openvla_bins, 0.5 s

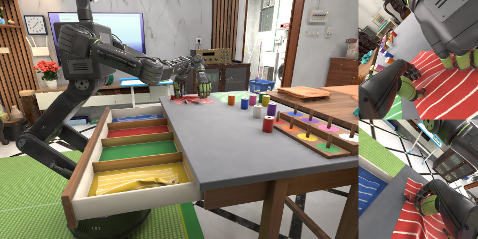R -10 -138 1219, 2 94 33, -19 -33 93, 0, tips 15 42 122, 21 57 124, 4 57 124, -12 53 122, -28 55 109. L 129 -145 1240, 2 94 33, -19 -32 93, 34, tips 15 -22 125, 21 -71 125, 4 -70 125, -13 -71 122, -27 -73 109. Base. Camera 1041, -2 -94 -33

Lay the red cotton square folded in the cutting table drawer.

128 128 128 128 128 128 0 128 128 128 128 128 128 128 128 128 128 128 128 128 128 128 128 128 129 128 128 128 62 128 125 128 128 130 128 128 129 128 128 130 128 128 130 128 128 128 128
